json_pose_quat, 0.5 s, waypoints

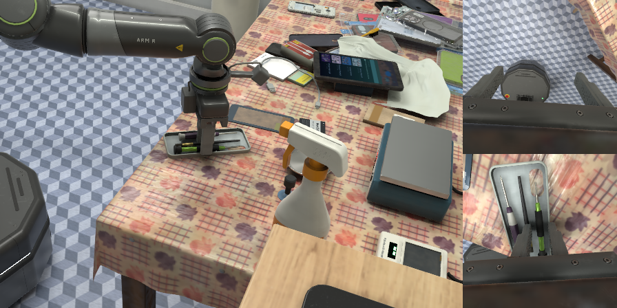R 503 -573 22, 0 0 -100, -20 -98 0, 25. L 592 -100 243, 0 0 -100, 0 -100 0, 110. Camera 156 -1278 623, 39 68 -62, 90 -43 10
{"right": {"position": [0.503, -0.573, 0.022], "rotation": [0.001, -0.995, 0.101, -0.001], "gripper": 0.025}, "left": {"position": [0.592, -0.100, 0.243], "rotation": [0.001, -1.000, -0.001, 0.001], "gripper": 0.110}}

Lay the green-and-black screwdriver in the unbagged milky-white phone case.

{"right": {"position": [0.503, -0.573, 0.026], "rotation": [0.002, -0.995, 0.102, -0.001], "gripper": 0.018}}
